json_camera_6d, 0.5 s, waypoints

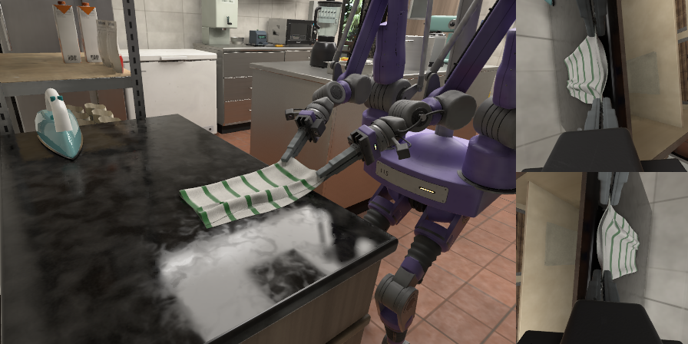R 73 -32 817, -52 75 -41, -41 -64 -65, 3. L 146 6 732, -83 56 -3, 41 64 65, 3. Camera 1140, 4 -91 -42
{"right": {"position": [0.073, -0.032, 0.817], "rotation": [0.744, 0.168, -0.646, -0.415, -0.642, -0.645], "gripper": 0.003}, "left": {"position": [0.146, 0.006, 0.732], "rotation": [-0.381, -0.523, 0.762, 0.411, 0.643, 0.646], "gripper": 0.003}}

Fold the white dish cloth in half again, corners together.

{"right": {"position": [0.075, -0.061, 0.804], "rotation": [0.738, 0.160, -0.656, -0.458, -0.595, -0.660], "gripper": 0.004}, "left": {"position": [0.147, -0.023, 0.719], "rotation": [-0.389, -0.531, 0.753, 0.463, 0.593, 0.658], "gripper": 0.004}}
